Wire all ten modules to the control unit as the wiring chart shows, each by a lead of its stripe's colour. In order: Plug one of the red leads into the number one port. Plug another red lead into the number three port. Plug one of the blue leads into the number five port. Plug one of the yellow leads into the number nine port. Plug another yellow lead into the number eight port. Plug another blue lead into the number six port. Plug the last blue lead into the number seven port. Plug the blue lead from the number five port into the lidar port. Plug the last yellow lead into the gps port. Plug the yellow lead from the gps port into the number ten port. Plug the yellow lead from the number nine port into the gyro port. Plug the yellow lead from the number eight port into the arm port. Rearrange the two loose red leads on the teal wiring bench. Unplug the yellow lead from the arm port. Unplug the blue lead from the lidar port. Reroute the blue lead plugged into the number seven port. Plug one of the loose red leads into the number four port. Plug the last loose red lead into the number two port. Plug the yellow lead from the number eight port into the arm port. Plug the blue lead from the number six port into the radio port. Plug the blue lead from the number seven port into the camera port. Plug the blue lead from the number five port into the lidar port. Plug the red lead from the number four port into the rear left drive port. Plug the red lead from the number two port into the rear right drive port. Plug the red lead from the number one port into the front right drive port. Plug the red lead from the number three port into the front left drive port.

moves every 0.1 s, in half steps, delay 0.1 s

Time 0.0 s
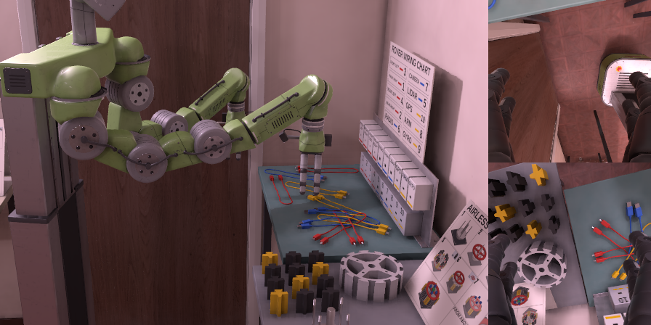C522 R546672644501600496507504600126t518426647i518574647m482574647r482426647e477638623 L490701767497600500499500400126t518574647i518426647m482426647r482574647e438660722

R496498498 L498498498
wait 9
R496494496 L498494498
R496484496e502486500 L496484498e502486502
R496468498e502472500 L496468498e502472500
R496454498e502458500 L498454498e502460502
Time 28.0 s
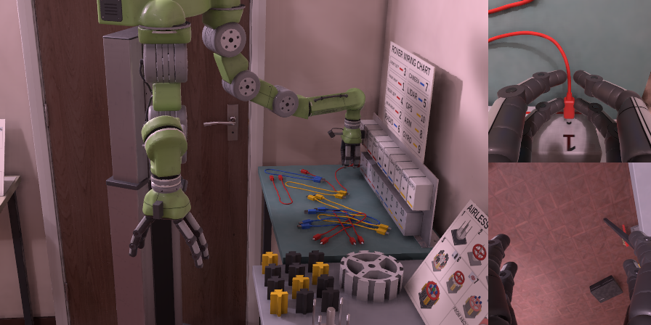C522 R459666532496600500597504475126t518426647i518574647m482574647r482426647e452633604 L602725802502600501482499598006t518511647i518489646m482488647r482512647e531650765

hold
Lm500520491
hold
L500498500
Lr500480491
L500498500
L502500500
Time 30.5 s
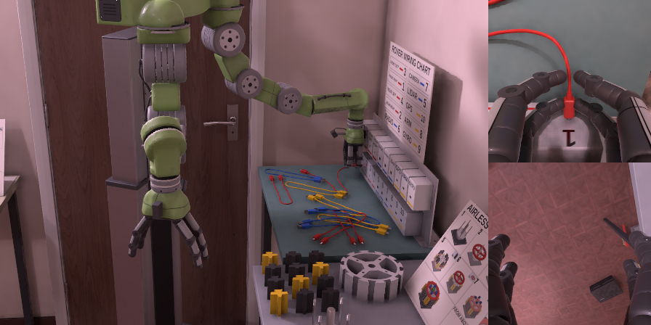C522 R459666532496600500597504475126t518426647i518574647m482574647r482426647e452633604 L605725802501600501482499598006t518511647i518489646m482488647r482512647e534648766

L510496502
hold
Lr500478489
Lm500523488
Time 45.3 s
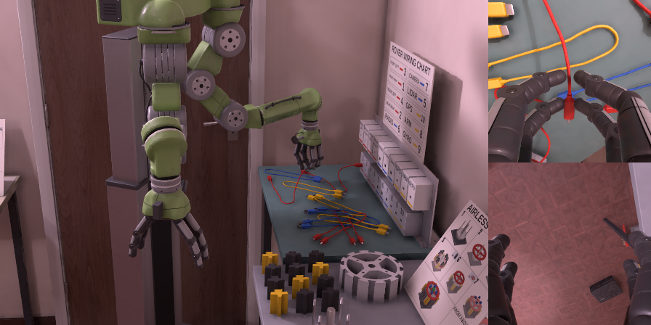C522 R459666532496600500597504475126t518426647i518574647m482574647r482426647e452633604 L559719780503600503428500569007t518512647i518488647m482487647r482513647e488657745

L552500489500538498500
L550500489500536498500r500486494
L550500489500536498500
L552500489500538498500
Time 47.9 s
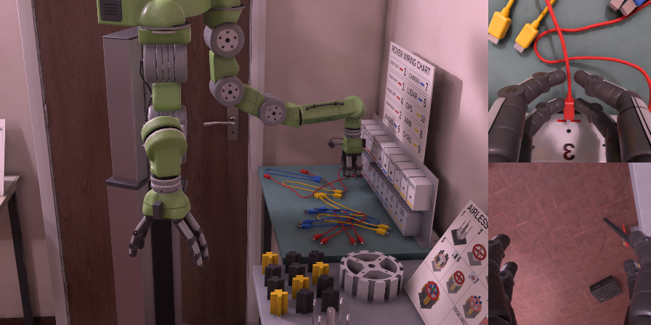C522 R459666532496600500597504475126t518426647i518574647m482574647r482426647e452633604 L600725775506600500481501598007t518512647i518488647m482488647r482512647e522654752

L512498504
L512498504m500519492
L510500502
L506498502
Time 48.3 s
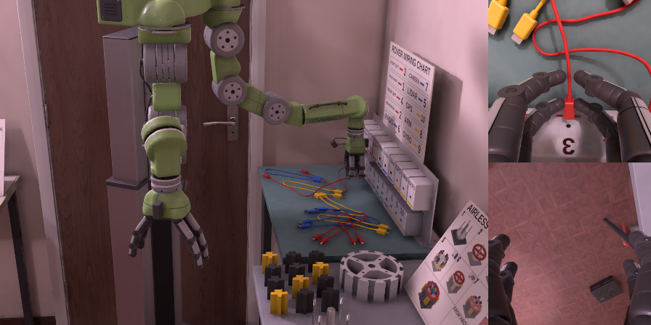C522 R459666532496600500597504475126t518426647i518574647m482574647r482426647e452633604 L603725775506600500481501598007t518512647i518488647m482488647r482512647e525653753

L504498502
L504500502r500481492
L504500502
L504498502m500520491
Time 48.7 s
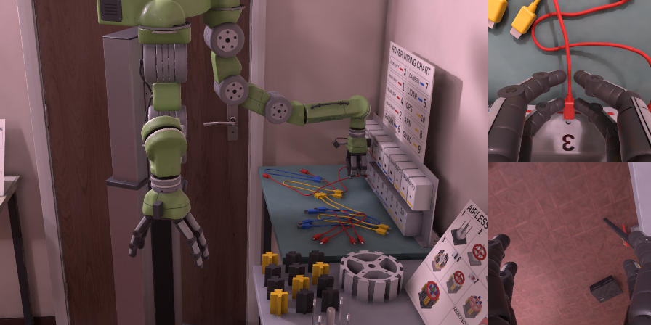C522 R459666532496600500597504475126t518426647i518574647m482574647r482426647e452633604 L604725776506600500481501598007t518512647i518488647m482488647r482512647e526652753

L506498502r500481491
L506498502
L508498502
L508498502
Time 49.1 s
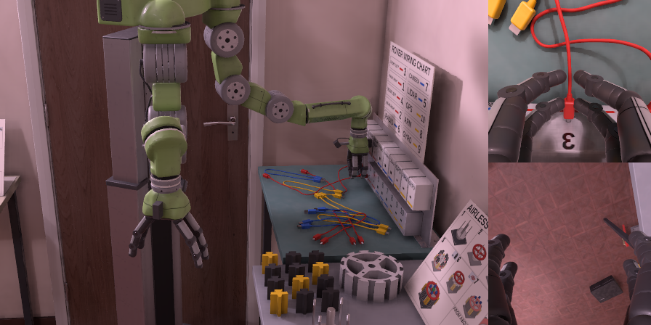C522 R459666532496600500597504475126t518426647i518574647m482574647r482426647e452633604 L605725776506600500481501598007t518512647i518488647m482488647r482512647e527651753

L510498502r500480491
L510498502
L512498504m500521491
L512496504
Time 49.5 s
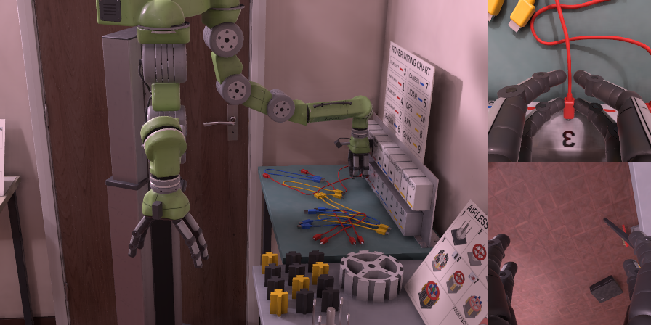C522 R459666532496600500597504475126t518426647i518574647m482574647r482426647e452633604 L606725776505600500481501598007t518512647i518488647m482488647r482512647e529651754

L514496504
Lm500521490
hold
hold
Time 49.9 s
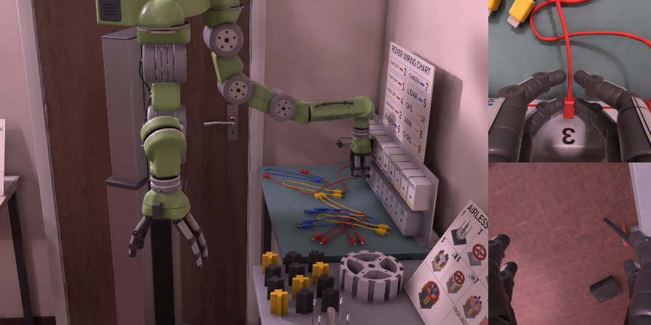C522 R459667532496600500597504475126t518426647i518574647m482574647r482426647e452633604 L607725776505600500481501598007t518512647i518488647m482488647r482512647e530650754

L508498502
Lr500479490
L510498504
Lm500522490
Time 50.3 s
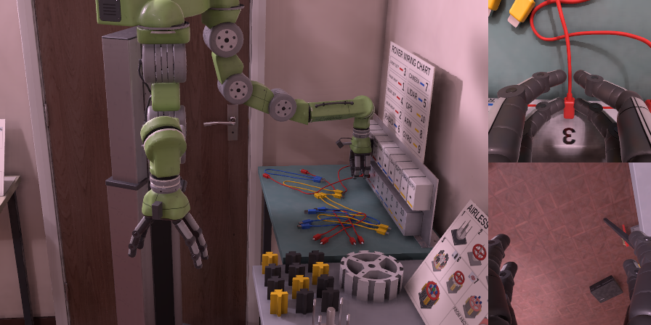C522 R459667532496600500597504475126t518426647i518574647m482574647r482426647e452633604 L607725776505600500481501598007t518512647i518488647m482488647r482512647e530650754

hold
L510498502
Lm500522489
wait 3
L508498504
L506498504m500522489r500478490
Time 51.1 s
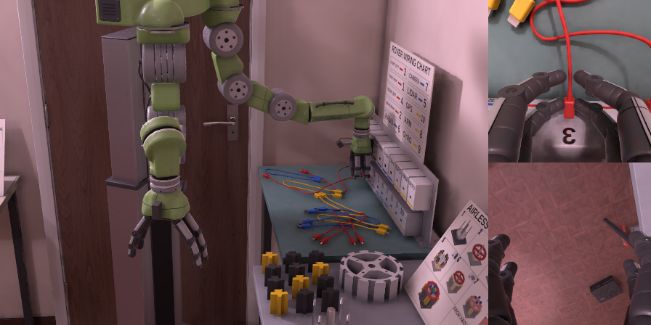C522 R459667532496600500597504475126t518426647i518574647m482574647r482426647e452633604 L607725776505600500481501598007t518512647i518488647m482488647r482512647e530650754

L504498502
L502498502
L498498502m500523489
L496498502
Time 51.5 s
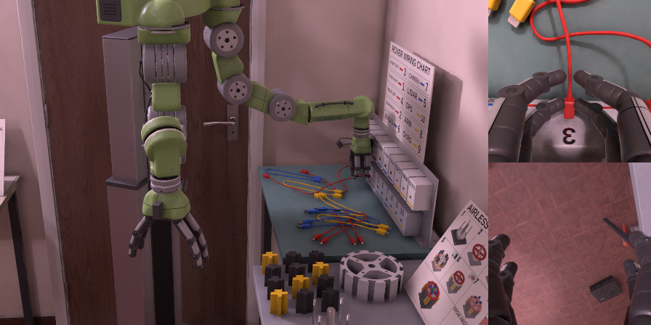C522 R459666532496600500597504475126t518426647i518574647m482574647r482426647e452633604 L607725776506600500481501598007t518512647i518488647m482488647r482512647e529651753

L496498502r500478489
L496498500
L494498500
Lr500477489
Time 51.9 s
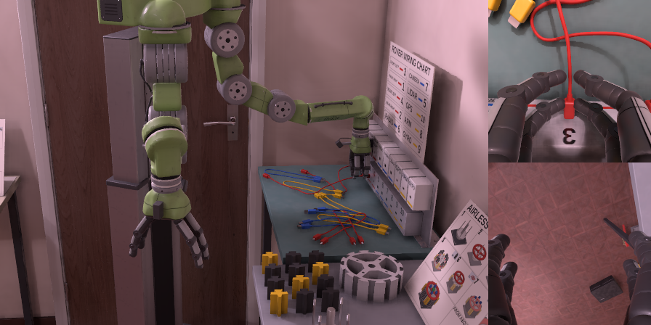C522 R460666532496600500597504475126t518426647i518574647m482574647r482426647e452633604 L607725776506600500481501598007t518512647i518488647m482488647r482512647e528651753

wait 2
Lt500505500i500495500m500517490r500483490
Lt500508500i500492500m500514491r500486491
Li500493500m500513491r500488491
Lm500511492r500489492
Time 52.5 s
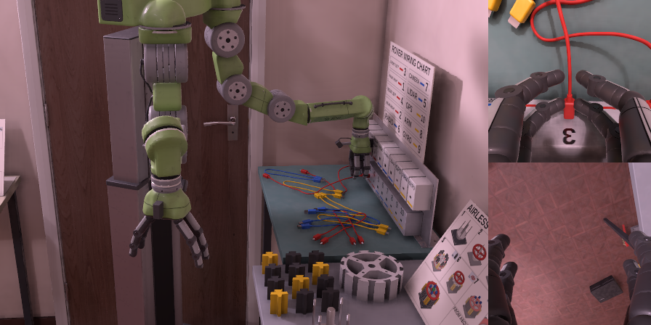C522 R460666532496600500597504475126t518426647i518574647m482574647r482426647e452633604 L607725776506600500481501598018t518517647i518484647m482488645r482513645e528651753

Lt500501500m500510493r500490494
Lm500509495r500491495
Lm500508496r500492496
Lm500507497r500493497
Lm500506498r500494498
L494494502m500505499r500495499
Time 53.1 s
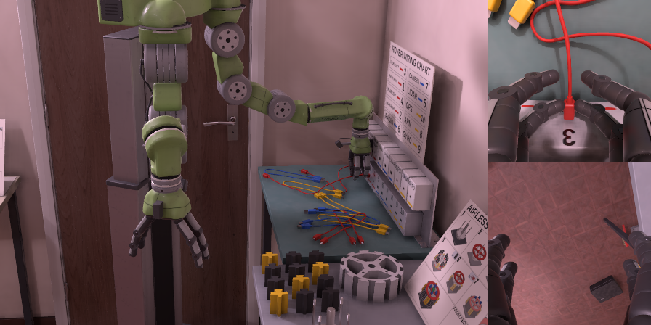C522 R460666532496600500597504475126t518426647i518574647m482574647r482426647e452633604 L607725776506600500481501598022t518519647i518481647m482487644r482513644e528651753

L492488502m500504499r500496499
L490482500m500503499r500497500
L480470498m500502499r500499500
L464454499m500501500r500500501
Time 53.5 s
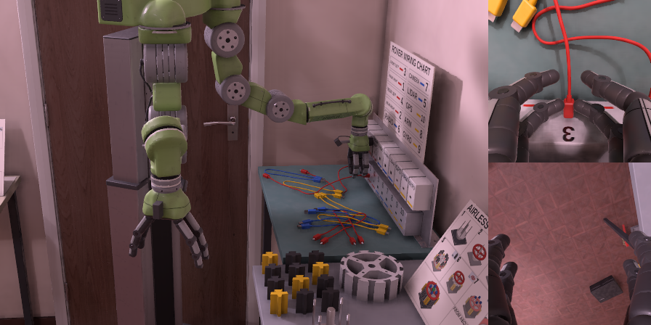C522 R459666532496600500597504475126t518426647i518574647m482574647r482426647e452633604 L605721776506600500481501598022t518519647i518481647m482488644r482511644e526651753

L442448503500504502500m500494503r500506502
L424448509498512502500m500493503r500507502e442512493
L416466520498522502500m500494502
L415490532500530504500r500504501
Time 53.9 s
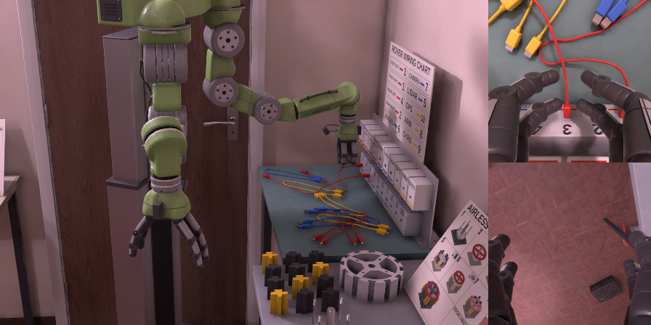C522 R459667532496600500597504475126t518426647i518574647m482574647r482426647e452633604 L591711777506600500489501599022t518519647i518481647m482482646r482517646e513654751

L417508540500536504500
L419516544500538504500
L421518544500540504500
L421520544500540504500
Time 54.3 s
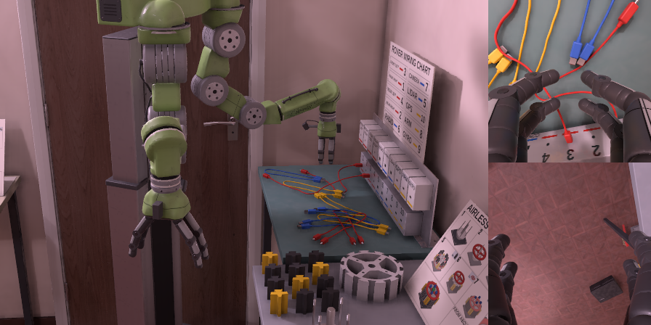C522 R459666532496600500597504475126t518426647i518574647m482574647r482426647e452633604 L575714785504600499516501599022t518519647i518481647m482481646r482519646e501657751

L429528537502534502500
L447540529502524502500
L466546519502516502500
L484544508
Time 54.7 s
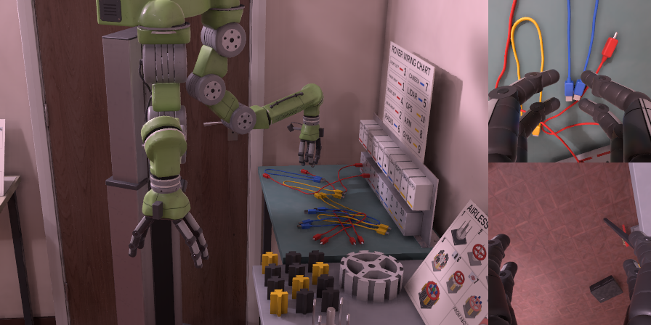C522 R459666532496600500597504475126t518426647i518574647m482574647r482426647e452633604 L564720790503600498534500594022t518519647i518481647m482481646r482519646e495661749

L496538504500502500500
L500528502
L498520500
L498512500
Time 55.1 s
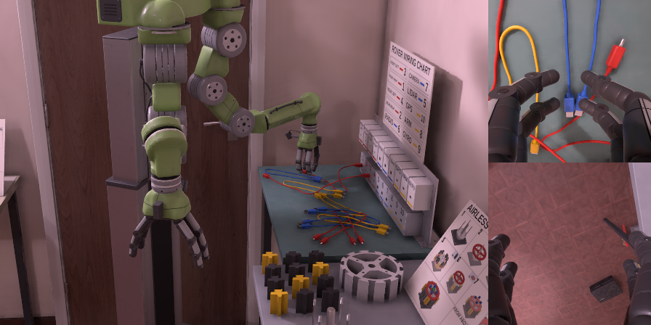C522 R460666532496600500597504475126t518426647i518574647m482574647r482426647e452633604 L564728790503600498536501593022t518519647i518481647m482481646r482519646e493663749

L498506502
L498502502
hold
hold
hold
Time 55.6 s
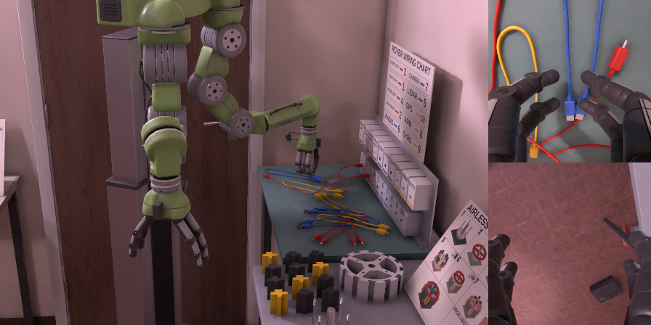C522 R459666532496600500597504475126t518426647i518574647m482574647r482426647e452633604 L563729790503600498536500593022t518519647i518481647m482481646r482519646e493664749

hold
L498500500500498500500
L496504500
L492506500500496500500
L490508498500496500500
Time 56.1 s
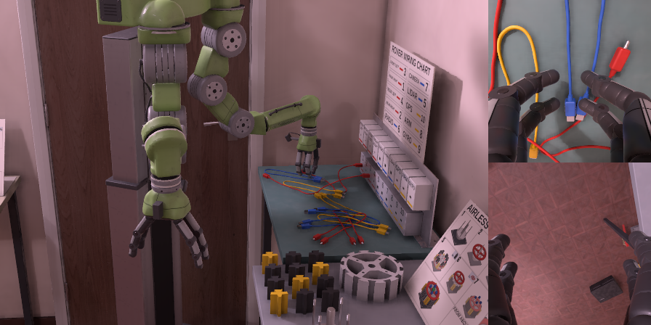C522 R459666532496600500597504475126t518426647i518574647m482574647r482426647e452633604 L563729790503600499535500594022t518519647i518481647m482481646r482519646e493664748

L492510498500496500500
L494514498500496500500
L496514500
L496514502
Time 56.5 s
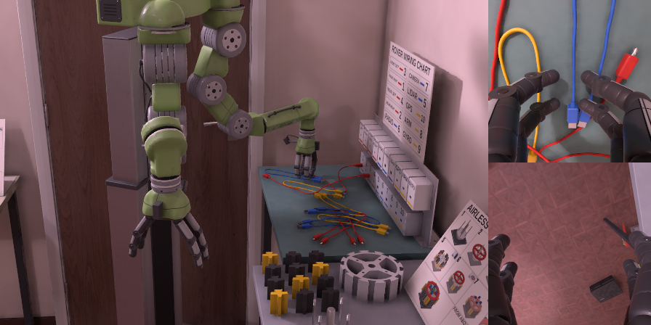C522 R459666532496600500597504475126t518426647i518574647m482574647r482426647e452633604 L562732789503600499532500595022t518519647i518481647m482481646r482519646e492664748

L498512502
L502510504
L504506504
L506504504
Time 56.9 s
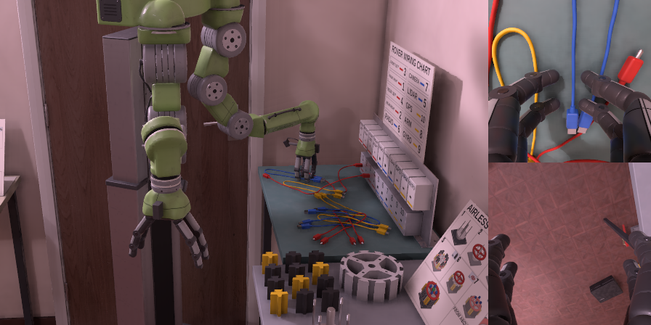C522 R459666532496600500597504475126t518426647i518574647m482574647r482426647e452633604 L562734790503600499532500595022t518519647i518481647m482481646r482519646e492665748

L508500504
L510500502
L508500500
L508500498
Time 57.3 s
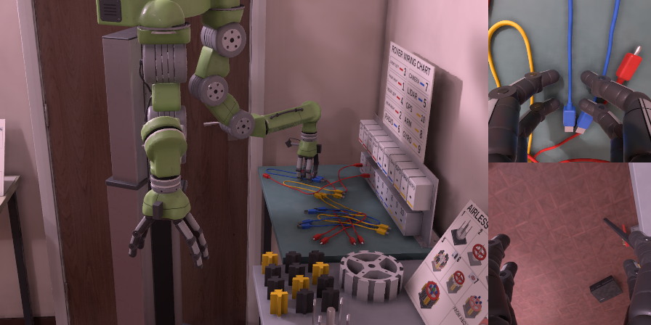C522 R459666532496600500597504475126t518426647i518574647m482574647r482426647e452633604 L564734790503600499532500595022t518519647i518481647m482481646r482519646e494665749

L508500498
L508500498
L506500500
L506500500
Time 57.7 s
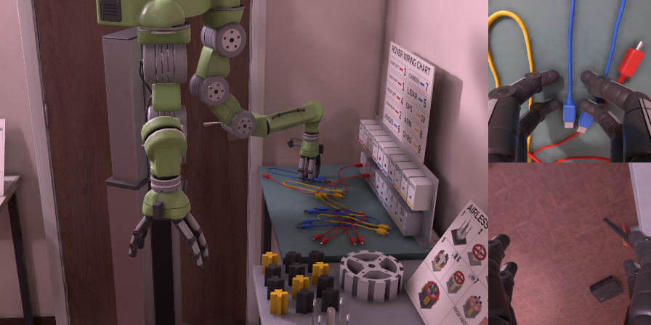C522 R459666532496600500597504475126t518426647i518574647m482574647r482426647e452633604 L566734789503600499532500595022t518519647i518481647m482481646r482519646e495665749

L504502500
L502502500
L500500500
hold
hold
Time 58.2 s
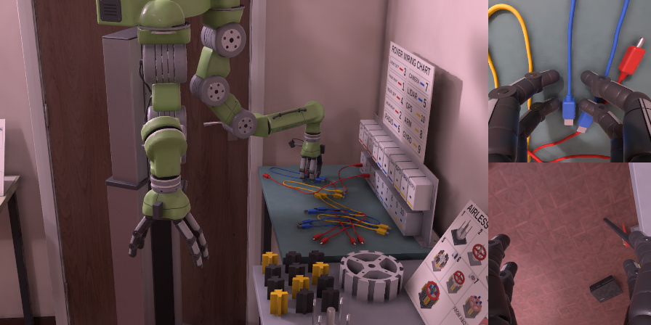C522 R459666532496600500597504475126t518426647i518574647m482574647r482426647e452633604 L567734789503600499532500595022t519519647i518481647m482481646r482519646e495665749

L500502502t500497500i500502500m500502500r500497500
L500504502t500495500i500505500m500505500r500495500
L500504500t500495500
Lt500495500i500505500m500505500r500495500
Lt500495498i500507497m500507497r500493497
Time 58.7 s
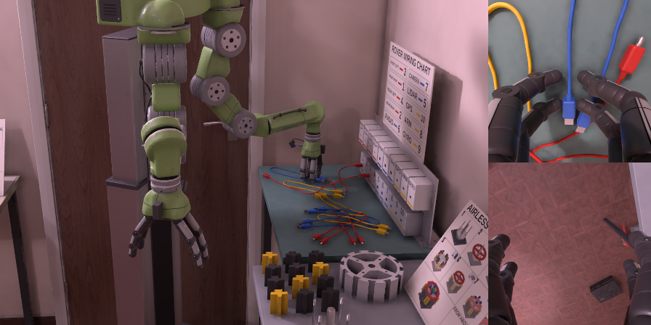C522 R459667532496600500597504475126t518426647i518574647m482574647r482426647e452633604 L567734789503600499532500595014t519515647i518485646m482485647r482515647e496665749

Lt500484492i500522489m500523489r500477489
L498498502t500476486i500533479m500535478r500464478
L498488502t500481489i500526484m500534480r500466480
L498474502t500484491i500523487
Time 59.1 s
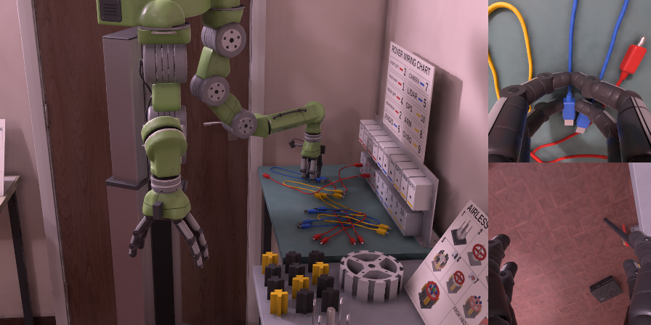C522 R460666532496600500597504475126t518426647i518574647m482574647r482426647e452633604 L567734789503600499532500595000t519506643i518496641m482487645r482513645e496664749

L498466502t500485493i500520489m500531483r500469483
L498470502t500485492
L500480502t500485492
L500490502t500486493i500519490m500529485r500471485
